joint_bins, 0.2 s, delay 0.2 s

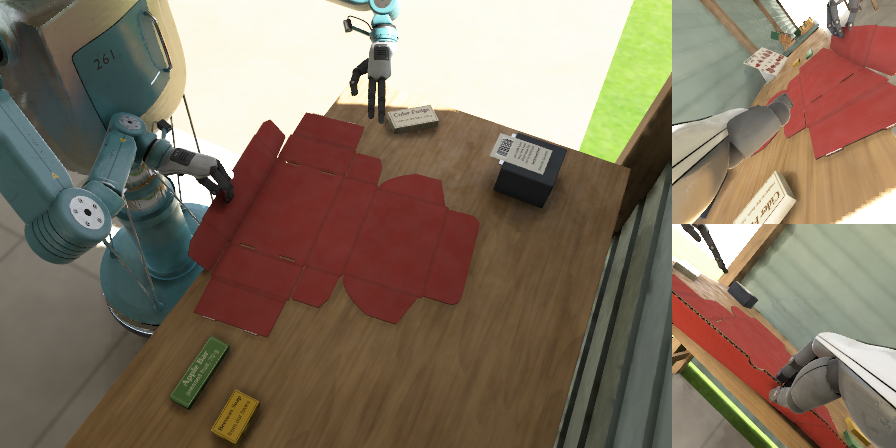R joints 62 22 -123 126 -25 -106 112, 351 -57 832, 47 6 -88, 88 9 47, 0, tips 15 39 124, 20 52 125, 4 53 124. L joints 37 45 -25 67 99 -70 -77, 521 326 833, 9 -22 -97, -40 89 -24, 44, tips 64 -89 69, 27 -144 97, 4 -153 103. Torso joints 313. Base. Camera 857 -576 1689, -26 52 -81, 90 43 0

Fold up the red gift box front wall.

148 116 117 129 155 129 149 1 128 128 128 128 128 128 128 128 128 128 127 128 127 128 128 127 118 128 128 128 128 128 128 128 128 128 129 128 128 128
